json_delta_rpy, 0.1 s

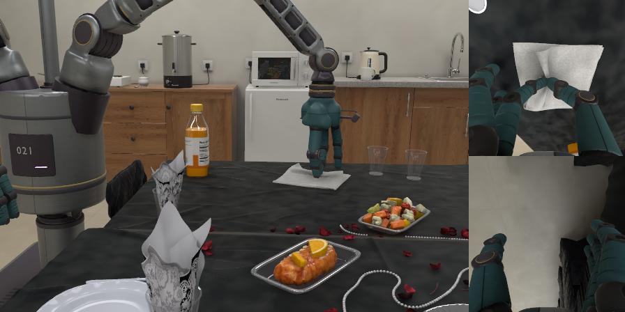R 742 125 49, 0 0 -100, 0 100 0, 202, tips 0 -119 232, 37 116 235, 0 116 235, -37 116 235. L 102 939 -7, 2 -1 -100, 93 -36 2, 0, tips 0 14 232, 37 -124 232, 0 -10 235, -37 -124 232. Camera 1581 775 364, -97 -7 -22, -8 100 0

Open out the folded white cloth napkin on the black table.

{"left": {"thumb": {"thumb_x": 0.0, "thumb_y": 24.0, "thumb_z": 7.0}, "index": {"index_x": 0.0, "index_y": -11.3, "index_z": -7.1}, "middle": {"middle_x": 0.0, "middle_y": -31.0, "middle_z": 12.0}, "ring": {"ring_x": 0.0, "ring_y": -11.3, "ring_z": -7.1}}}
